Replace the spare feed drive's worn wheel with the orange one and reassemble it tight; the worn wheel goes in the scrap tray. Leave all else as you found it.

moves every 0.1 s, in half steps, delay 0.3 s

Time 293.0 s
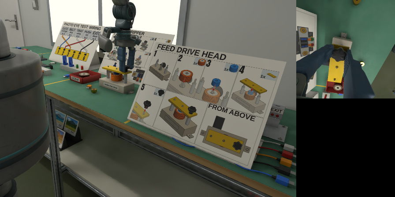C522 R474568496500600500435500424034e441429447

R501498499500516500500
R501498499500518500500
R501498498500518500500
R501498498500516500500
R501498498500516500500
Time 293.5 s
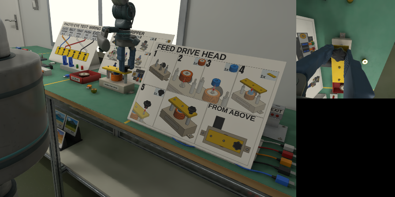C522 R474568497500600500424500435034e441429447

R501498498500516500500
R501498498500516500500
R501498498500516500500
R501498498500516500500
R501498498500516500500
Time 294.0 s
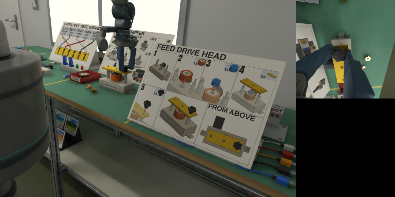C522 R474568497500600500415500447034e441429448

R501498498500518500500
R501498498500518500500
R501498498500516500500
R501496498500516500500
R502496501500516500500
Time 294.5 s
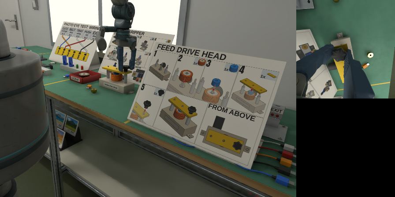C522 R473568498500600500408500460034e440429448

R502496501500516500500
R502496501500514500500
R502496499500510500500
R502496499
hold
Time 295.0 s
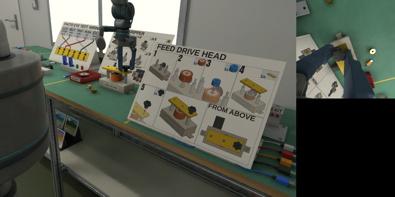C522 R473568498500600500404500473034e440429448

hold
R502496499500506500500
R502498499500514500500
R502498500500516500500
R502496500500516500500
R502496500500516500500
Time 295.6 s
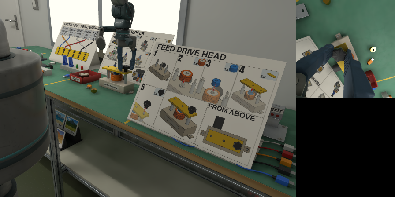C522 R473568499500600500402500479034e440429448

R502496500500516500500
R502498500500516500500
R502498500500516500500
R502496500500516500500
R502496500500516500500
